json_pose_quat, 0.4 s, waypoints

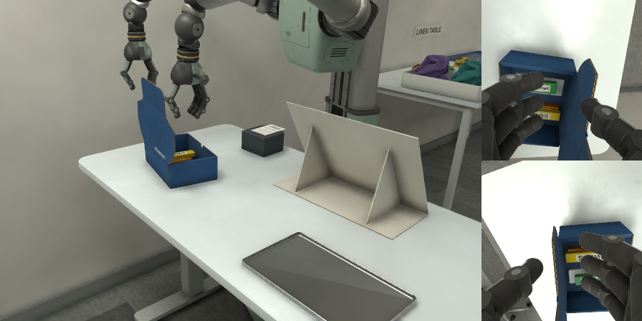R 633 -169 1010, 1 7 -100, -99 -14 -2, 34, tips 0 -27 145, 23 25 146, 0 25 147, -23 25 147. L 554 175 1005, 5 -9 -99, 97 23 3, 34, tips 0 27 145, 23 -25 147, 0 -25 146, -23 -25 147. Base. Camera 822 1363 1361, -32 -87 -38, -94 34 2
{"right": {"position": [0.633, -0.169, 1.010], "rotation": [0.028, -0.753, 0.657, 0.019], "gripper": 0.034, "thumb": [0.000, -0.027, 0.145], "index": [0.023, 0.025, 0.146], "middle": [0.000, 0.025, 0.147], "ring": [-0.023, 0.025, 0.147]}, "left": {"position": [0.554, 0.175, 1.005], "rotation": [0.047, 0.622, 0.781, -0.021], "gripper": 0.034, "thumb": [0.000, 0.027, 0.145], "index": [0.023, -0.025, 0.147], "middle": [0.000, -0.025, 0.146], "ring": [-0.023, -0.025, 0.147]}, "base": [0.000, 0.000, 0.000]}

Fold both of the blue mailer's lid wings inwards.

{"right": {"position": [0.640, -0.150, 1.005], "rotation": [0.048, -0.755, 0.654, 0.028], "thumb": [0.000, -0.027, 0.144], "index": [0.023, 0.024, 0.146], "middle": [0.000, 0.025, 0.146]}, "left": {"position": [0.593, 0.178, 1.005], "rotation": [0.050, 0.655, 0.753, -0.022], "middle": [0.000, -0.025, 0.147]}}
